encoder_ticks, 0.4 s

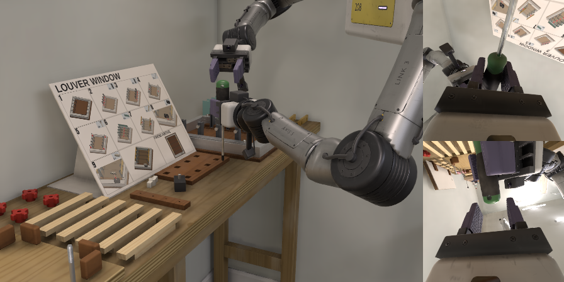R joints 60 72 -94 133 77 -7 -17, 375 -162 279, 34 86 -39, -93 37 0, 49. L joints 25 18 -72 105 -27 -9 55, 384 -146 202, 42 -91 0, 91 42 0, 33. Torso joints 588. Base. Camera 527 1003 453, -10 -95 -28, -99 10 0
2734,2866,981,3565,2930,1966,1849,49,2330,2248,1231,3240,1746,1941,2676,33,588,0,0,2048

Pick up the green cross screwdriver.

2747,2839,1074,3615,2759,1695,2112,49,2337,2250,1224,3241,1719,1936,2707,24,587,0,0,2048
